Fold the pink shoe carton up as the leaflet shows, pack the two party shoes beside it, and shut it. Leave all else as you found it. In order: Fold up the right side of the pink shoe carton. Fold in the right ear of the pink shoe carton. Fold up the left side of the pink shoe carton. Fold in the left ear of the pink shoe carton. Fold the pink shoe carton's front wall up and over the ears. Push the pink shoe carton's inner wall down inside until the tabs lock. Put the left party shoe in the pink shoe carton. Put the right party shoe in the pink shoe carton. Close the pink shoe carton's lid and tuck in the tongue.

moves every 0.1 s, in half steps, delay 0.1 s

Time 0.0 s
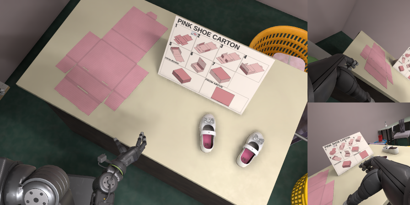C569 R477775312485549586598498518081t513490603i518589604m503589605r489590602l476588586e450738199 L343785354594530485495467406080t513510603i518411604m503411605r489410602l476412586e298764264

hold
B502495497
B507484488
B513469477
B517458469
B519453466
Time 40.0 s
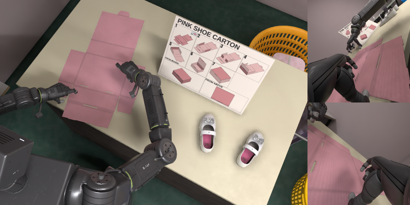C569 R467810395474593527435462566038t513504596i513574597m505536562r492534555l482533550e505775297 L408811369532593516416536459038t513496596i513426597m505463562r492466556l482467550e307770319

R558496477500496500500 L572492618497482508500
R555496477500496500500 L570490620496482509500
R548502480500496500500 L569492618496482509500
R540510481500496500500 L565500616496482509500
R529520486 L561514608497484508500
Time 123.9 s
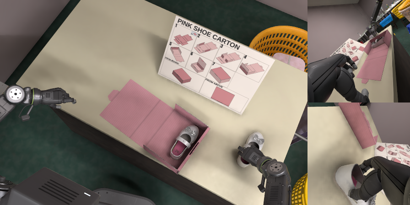C569 R596811302522594527422501562045t512512605i520569605m505570605r492534550l482533545e573731224 L414783348537593506408537487036t513494594i513428595m505463562r492466556l482467550e341737281

R488436499
R479418502
R471418504r500501499l500501499
R468422507
R467426509
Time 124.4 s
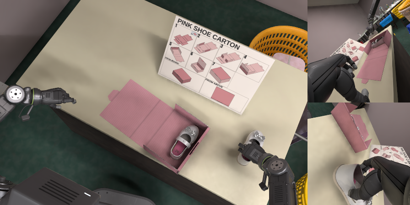C569 R592796303523594527422501563045t513512605i520569605m505570605r492534548l482534543e577718219 L414783348537593506408537487036t513494594i513428595m505463562r492466556l482467550e341737281

R474440506
R483462503t501523495r500501499l500501499
hold
hold
hold
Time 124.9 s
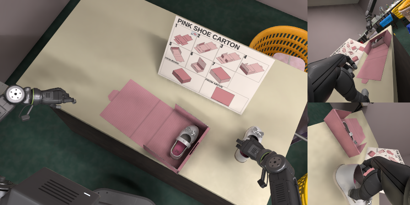C569 R588788304522594527422501562045t513512605i520569605m505570605r492535547l482535542e579711218 L414783348537593506408537487036t513494594i513428595m505463562r492466556l482467550e341737281

hold
R453486497t501528493i499485498m500487497r499501500
R410474496t501529492
R376466492500498500500
R366464490i499484498
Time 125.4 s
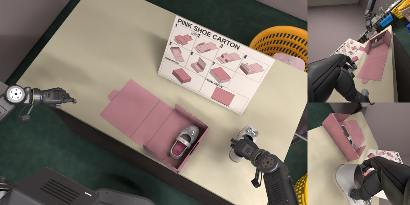C569 R580786304522594527422501562045t512512604i520569605m506570605r491536547l482535542e579708217 L414783348537593506408537487036t513494594i513428595m505463562r492466556l482467550e341737281

R363466495m499486497
R359468500
R358476511502498501500
R359484521
R365488533e488610521
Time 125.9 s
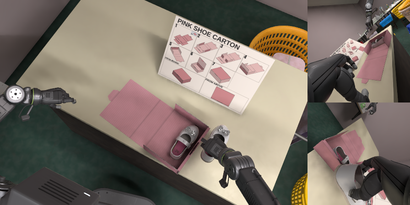C569 R551781304522594526421501561045t512512604i520569605m505570605r491536547l482535542e579702217 L414783348537593506408537487036t513494594i513428595m505463562r492466556l482467550e341737281

R371492542e478630536
R377498554503500499500t504528493
R382506562
R387516565504500498500
R393526562
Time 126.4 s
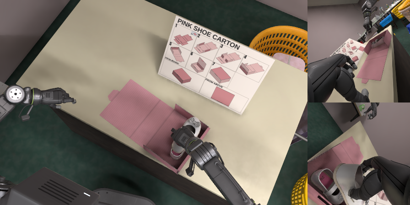C569 R522781315522594527421501561045t513512605i520569605m505570605r491536547l482535542e571735228 L414783348537593506408537487036t513494594i513428595m505463562r492466556l482467550e341737281

R409548554504500498500
R427570542505500496500
R454574524
R479566510507498497500
R497558501t501529493
